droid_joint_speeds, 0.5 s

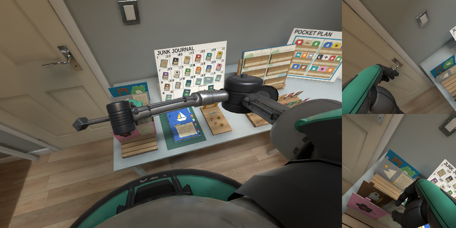R joints 63 17 -87 117 23 -100 93, 366 69 157, 5 1 -100, 100 -1 5, 2, tips 15 35 124, 16 59 125, 6 43 74, -10 40 66, -21 39 60. L joints 104 70 -57 116 86 -102 43, 406 275 507, 0 0 -100, -100 0 0, 96, tips 15 12 123, 21 -106 124, 4 -106 125, -13 -107 122, -28 -104 102. Torso joints 358. Base. Head -14 54. Camera 83 -17 578, 54 -14 -83, -25 -97 1

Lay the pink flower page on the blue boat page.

[-0.03, -0.06, -0.07, -0.08, -0.08, 0.04, 0.00, 0.98, 0.000, 0.000, 0.000, 0.000, 0.000, 0.000, 0.000, 0.000, 0.000, 0.000, 0.000, 0.000, 0.000, 0.000, 0.000, 0.00, 0.00, 0.00, 0.00, 0.00, 0.00, 0.00, 0.00, 0.000, 0.000, 0.000, 0.000, 0.000, 0.000, 0.000, 0.000, 0.000, 0.000, 0.000, 0.000, 0.000, 0.000, 0.000, 0.000, 0.000, 0.000, 0.000, 0.00, 0.00]
